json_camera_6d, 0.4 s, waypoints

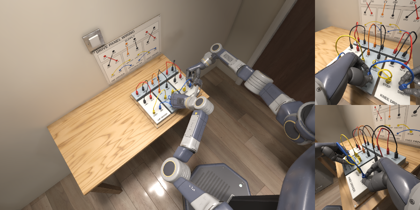R 194 -122 1068, -16 96 21, -98 -18 9, 0, tips 19 39 123, 17 58 125, 7 45 63, -10 43 56, -22 42 51. L 115 -49 1009, 12 -14 98, 99 8 -10, 0, tips 14 -35 125, 16 -57 126, 7 -43 72, -10 -41 64, -21 -39 58. Base. Camera 957, -3 -45 -89
{"right": {"position": [0.194, -0.122, 1.068], "rotation": [-0.124, 0.193, -0.973, -0.980, -0.180, 0.089], "gripper": 0.000, "thumb": [0.019, 0.039, 0.123], "index": [0.017, 0.058, 0.125], "middle": [0.007, 0.045, 0.063], "ring": [-0.010, 0.043, 0.056], "little": [-0.022, 0.042, 0.051]}, "left": {"position": [0.115, -0.049, 1.009], "rotation": [0.068, -0.987, -0.148, 0.991, 0.084, -0.105], "gripper": 0.000, "thumb": [0.014, -0.035, 0.125], "index": [0.016, -0.057, 0.126], "middle": [0.007, -0.043, 0.072], "ring": [-0.010, -0.041, 0.064], "little": [-0.021, -0.039, 0.058]}, "base": [0.000, 0.000, 0.000]}

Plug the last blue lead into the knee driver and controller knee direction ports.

{"right": {"position": [0.195, -0.117, 1.075], "rotation": [-0.135, 0.195, -0.971, -0.979, -0.175, 0.101], "gripper": 0.000, "thumb": [0.021, 0.076, 0.100], "index": [0.024, 0.018, 0.099], "middle": [0.007, 0.045, 0.063], "ring": [-0.010, 0.043, 0.056], "little": [-0.022, 0.042, 0.051]}, "left": {"position": [0.115, -0.049, 1.010], "rotation": [0.069, -0.987, -0.148, 0.991, 0.085, -0.106], "gripper": 0.000, "thumb": [0.017, -0.054, 0.118], "index": [0.019, -0.038, 0.118], "middle": [0.007, -0.043, 0.066], "ring": [-0.010, -0.040, 0.059], "little": [-0.020, -0.039, 0.055]}, "base": [0.000, 0.000, 0.000]}
